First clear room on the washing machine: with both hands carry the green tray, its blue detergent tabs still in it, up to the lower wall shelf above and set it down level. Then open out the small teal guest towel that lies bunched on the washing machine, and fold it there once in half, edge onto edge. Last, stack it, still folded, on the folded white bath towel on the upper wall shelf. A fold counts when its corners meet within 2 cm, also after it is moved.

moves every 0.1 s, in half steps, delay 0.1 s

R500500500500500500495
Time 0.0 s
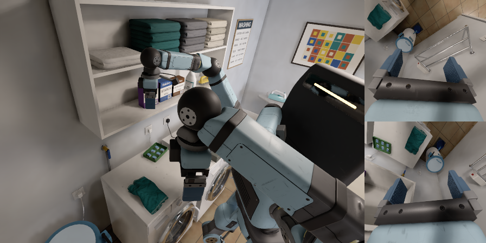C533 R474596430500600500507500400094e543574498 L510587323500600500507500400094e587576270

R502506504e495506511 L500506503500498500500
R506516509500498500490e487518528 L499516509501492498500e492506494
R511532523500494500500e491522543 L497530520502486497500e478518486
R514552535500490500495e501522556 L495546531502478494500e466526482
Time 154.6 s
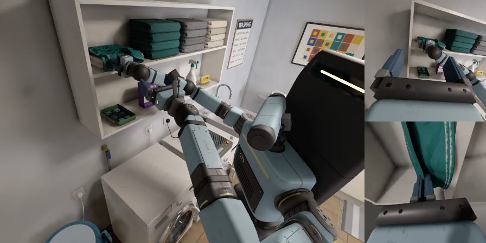C533 R420571485418492557494600505003e517618528 L480562405438473573576500565090e536595278

R507496478
R506496475500504503500
R505498476502504504500e495490486
R505502476504504505500
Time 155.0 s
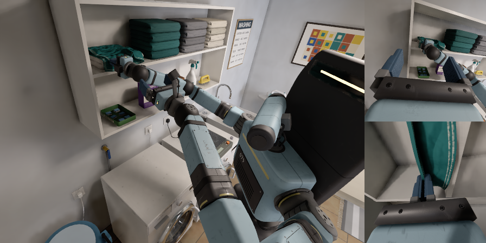C533 R421571481420491559493600505003e515617525 L480562405438473573576500565090e536595278

R505504476507504508500
R503508480507504510500
R502510484511504513500
R499512492514502518500
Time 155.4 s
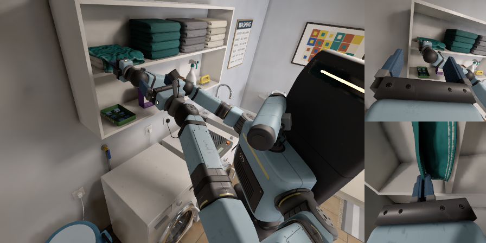C533 R422571476422484561488599510003e514616522 L480562405438473573576500565090e536595278

R497514500516500522500
R495514506518500523500
R496514505518500523500
R497512500514500518500
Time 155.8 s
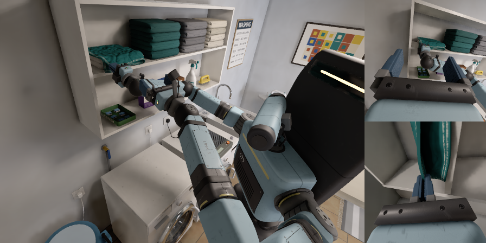C533 R422574475427465559473594522003e514619524 L480562405438473573576500565090e536595278

R497508500511500513500
hold
hold
hold
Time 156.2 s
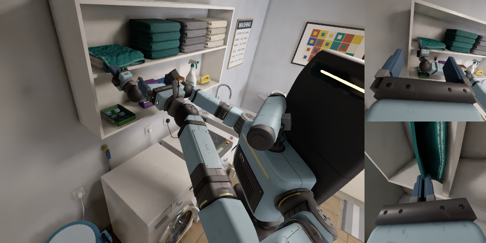C533 R421576476431454555464589529003e514621526 L479562405437473573576500565090e536595278

hold
R500500500
R502500501
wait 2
R500498500
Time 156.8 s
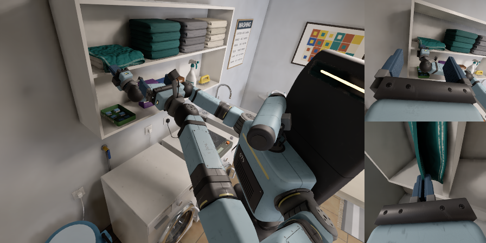C533 R421576476431454555464589529003e514621526 L479562405438473573576500565090e536595278

hold
hold
R497502498502500504500
R494504495505500506506
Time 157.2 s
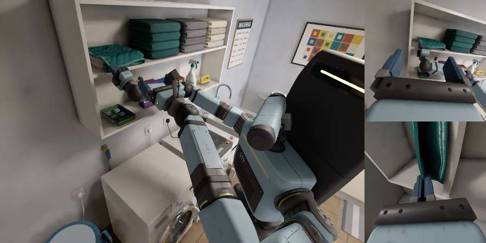C533 R421576476431453555464588529003e514621526 L480562405438473573576500565090e536595278

R492506494507500508500
R494506495505500506516
R495504496
R498502499502500501508
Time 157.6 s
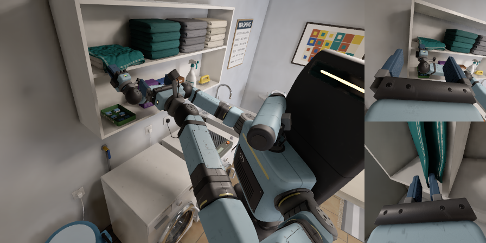C533 R420577475433448553460585533019e514622525 L479562405437473573576500565090e536595278

R505502496e503494502
R510506493500500500508
R517510487
R520516483498500499511
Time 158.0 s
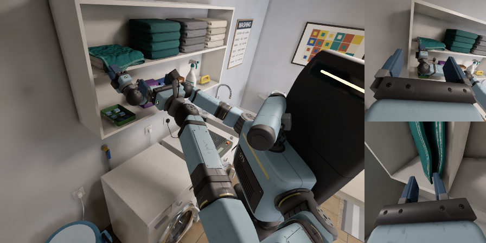C533 R421578473433448553459585533035e514621525 L480562405438473573576500565090e536595278

R523514482493500492500
R523512485489500485504
R521508488487500483500
R517506490486500485500
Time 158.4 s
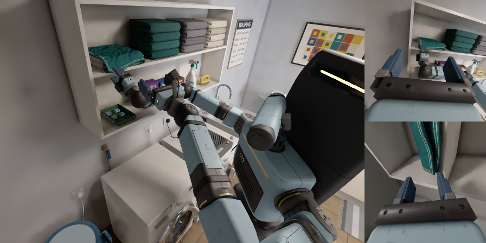C533 R426581470430456556466590528050e514622525 L479562405438473573576500565090e536595278

R509504494493500490500
R503502500498500496500
R499500502
hold
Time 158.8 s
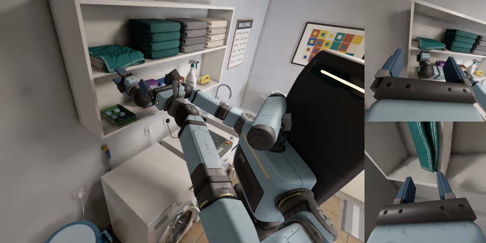C533 R428582469427463558471593523050e513622525 L480562405438473573576500565090e536595278

R500500500501500498505
R500494500505502494500
R499486502512504484510
R498474506520506470500e512466504
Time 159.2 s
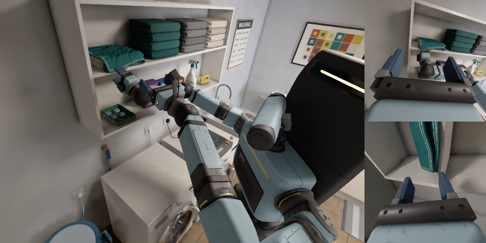C533 R428581469426464557475593526060e514621525 L480562405438473573576500565090e536595278

R499464509527508460505e516454505
R500460510530508455500e518454503
R499460509531508454504e516456499
R497460510534508453500e517456497
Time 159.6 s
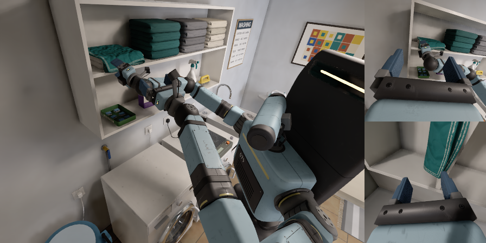C533 R427573471421476556506589546069e517613525 L480562405438473573576500565090e536595278

R493462512534504453503e518454496
R484464518534500453500
R479464525534498453504
R476468529536496454500
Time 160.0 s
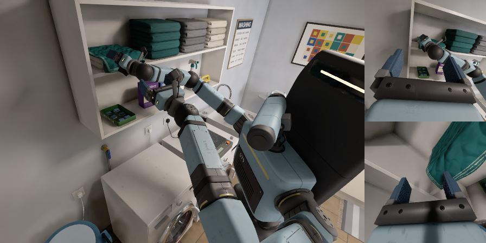C533 R425565474416492554536566566076e520603525 L480562405438473573576500565090e536595278

R473468530536492454503
R473466530535492456500
R475468531535494456500
R471474533531494458500
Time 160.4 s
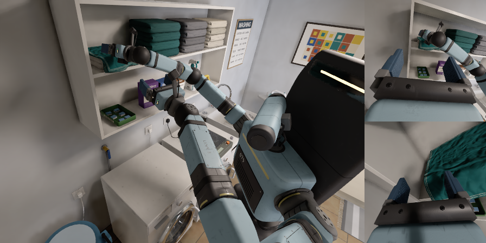C533 R419557481414508550550531581079e523597523 L480562406437473573576500565090e536595278

R464480538525494466504
R454492546517494477500
R444502553509496484500
R440510555504496488500
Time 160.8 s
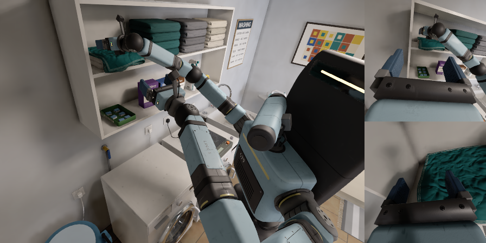C533 R410554490415520548550505586083e523593518 L480562405437472573576500565090e536595278

R442510552504496491500
R457506538502498494500e489500477
R475504524500498497500
R490500510
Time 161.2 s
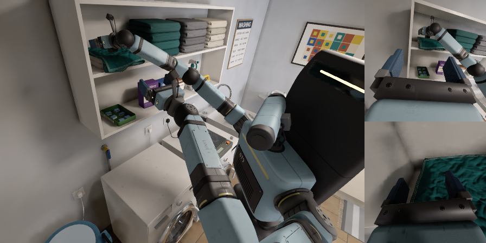C533 R399556501415525547549500587083e519594513 L479562406437473573576500565090e536595278

R498500503
hold
hold
hold
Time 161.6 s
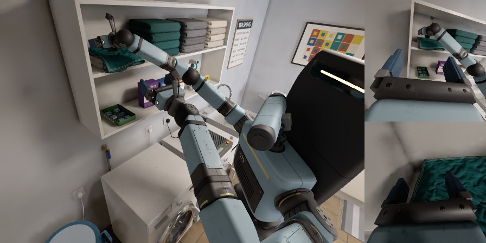C533 R399556502415525546548500588083e519594512 L480562405438473573576500565090e536595278

hold
R509500491
R520498483502502501500
R534496470503502502500
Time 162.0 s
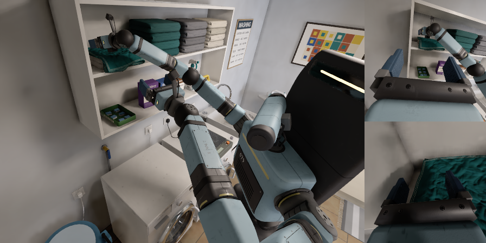C533 R400556500415525547548500588083e519594513 L479562405438473573576500565090e536595278

R545494459503502502500
R553494452502504504500
R555494449
R555494446502502504500
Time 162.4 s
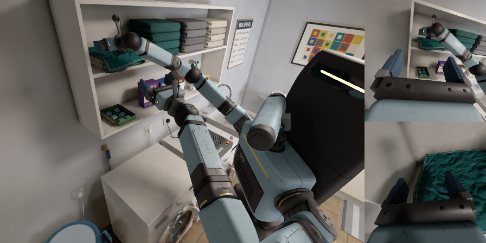C533 R410555491415521549550500587083e522593517 L480562405438473573576500565090e536595278

R552494446504504505500e514484505
R549496444504504505500e511482498
R547498443505502506500e508486496
R544502443506502509500e505490496
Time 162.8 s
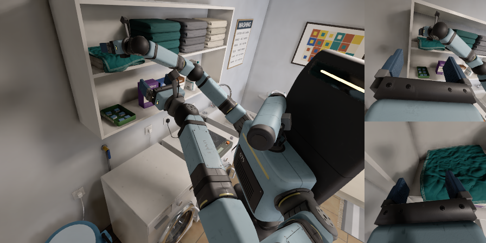C533 R421554479416517551552500585083e525590518 L480562405438473573576500565090e536595278

R542506446506502509500e504490495
R538512451506502509500
R535516456507502510500
R526514467506502509500
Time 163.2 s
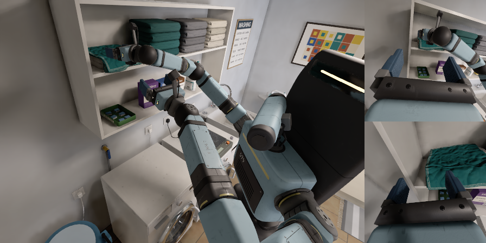C533 R431555467415507553553499585083e526588518 L480562405438473573576500565090e536595278

R515510479
hold
R501500498500500500500
R500500500
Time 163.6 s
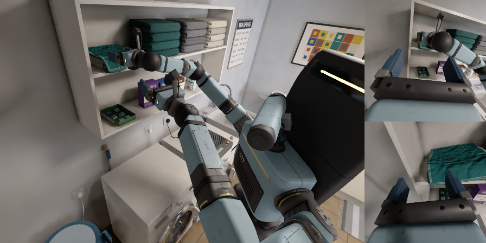C533 R434557463416504554554500584083e525588517 L480562405438473573576500565090e536595278

hold
R500500500499500502497
R500502500496498505500
R497508500496498509500
R496514502491494516496
R496518502486492522492
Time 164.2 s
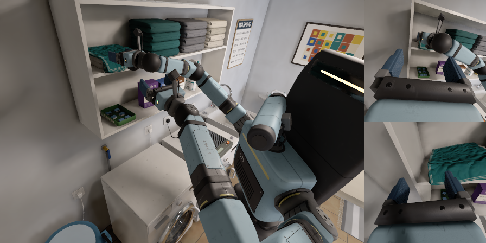C533 R434558463415501553553503585080e525589518 L480562405438473573576500565090e536595278

R495518504483490527500
R496520502482490529496
R496520502482490529500
R497520500482490529496
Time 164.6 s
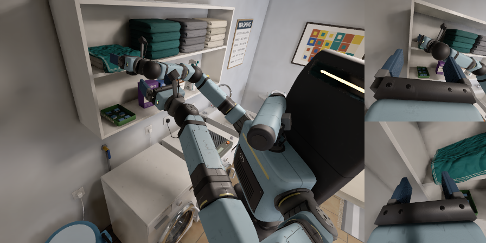C533 R433562463412491547544523587068e524595523 L480562405438473573576500565090e536595278

R496520502480490530500e499526519
R496522502480490530496
R498520503482490529500
R498520503483490530496
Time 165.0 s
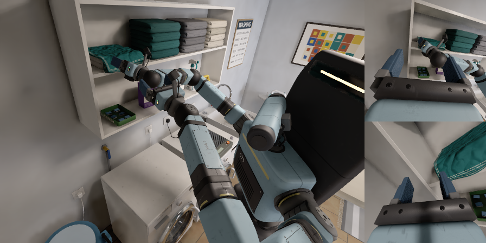C533 R432567464413477543529545584060e523601527 L480562405438473573576500565090e536595278

R498520503483490530500
R498522503482490529496
R498522503482490529500
R499522502482490529496
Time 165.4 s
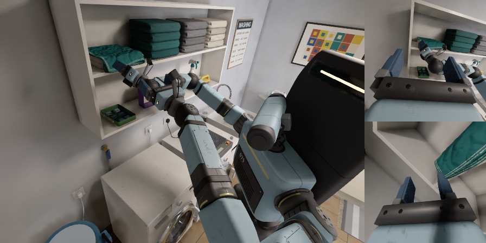C533 R432571464416463540511561579052e521608530 L480562405438473573576500565090e536595278

R499520502482490529500
R498520503483490530496e490526500
R498522503482490531500e492524501
R499522504480490530496
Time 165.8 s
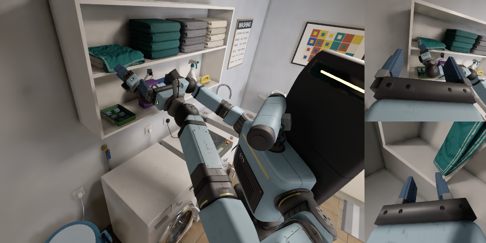C533 R431576465423451539490571569044e519615531 L480562405438473573576500565090e536595278

R500522503482490529500
R500520503482490529496
R499522504482490529500
R496522505482490529500
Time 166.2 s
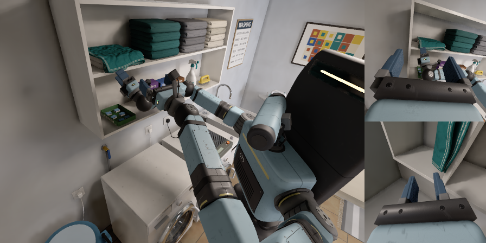C533 R431580466432440542468576557036e517622530 L480562405438473573576500565090e536595278

R494518508484490525500
R491514513487492521500
R483510520492496514500
R478504523497498508497e498504499
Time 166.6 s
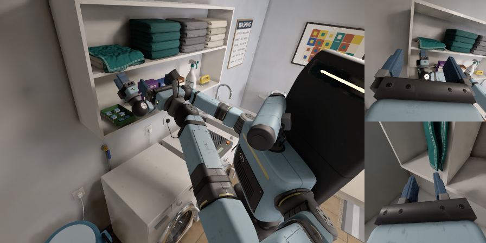C533 R430585468441433545450574545036e514628528 L479562405437473573576500565090e536595278

R480500520498500503500e502496501
R487498515
hold
R499500502
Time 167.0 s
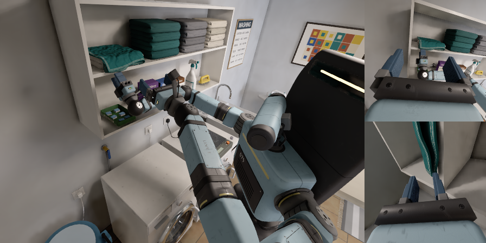C533 R426585472443431546446573543033e514628528 L479562405437473573576500565090e536595278

hold
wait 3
R496498502503500502497
R491494506505500506494
R485492511507500510500
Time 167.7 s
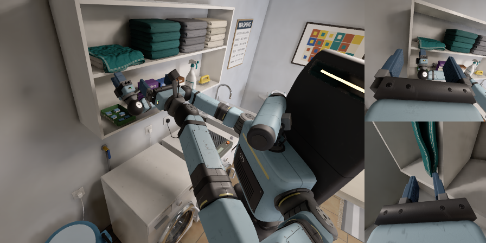C533 R425585472444431545446572543033e514628528 L480562405438473573576500565090e536595278

R482490514511500513500
R483488513509500511500
R486486512507500508497
R490484507506500505500
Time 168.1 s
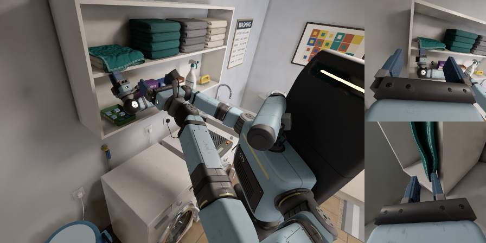C533 R422582475450423541440564548027e514628528 L479562405437473573576500565090e536595278

R492484507
R495484504500500503500
R496486505
R498490503
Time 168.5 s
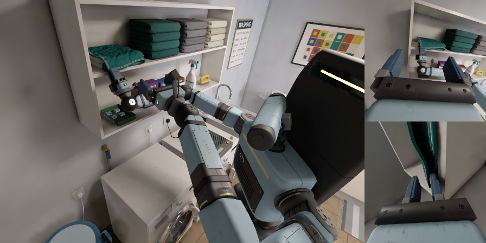C533 R420579477452421538438561550024e514627527 L480562405438473573576500565090e536595278

R499492502
hold
hold
hold
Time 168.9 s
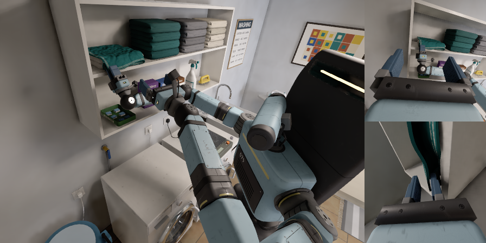C533 R420577477453421539438561550024e514626527 L480562405438473573576500565090e536595278

hold
hold
hold
R500502500
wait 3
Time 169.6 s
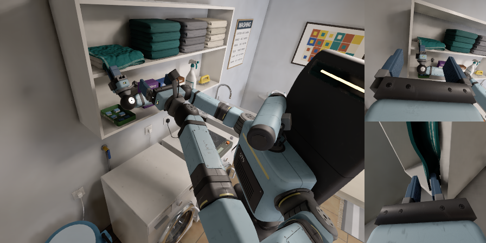C533 R420577477453421539438561550024e514626527 L480562405438473573576500565090e536595278

R500502500500500500495
R501504498500500500489
R502506497
R502506497500500500485
hold
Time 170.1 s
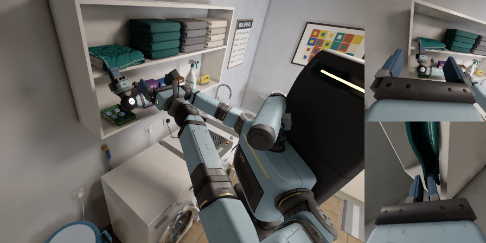C533 R420578477453421539438561550006e514627527 L480562405438473573576500565090e536595278

R500502500500500500495
hold
R500502500
R500502500
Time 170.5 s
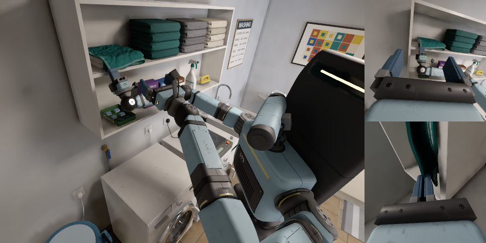C533 R420579476452421539438561550003e514627527 L480562405438473573576500565090e536595278

hold
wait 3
R500500497
R496498495
R494498491
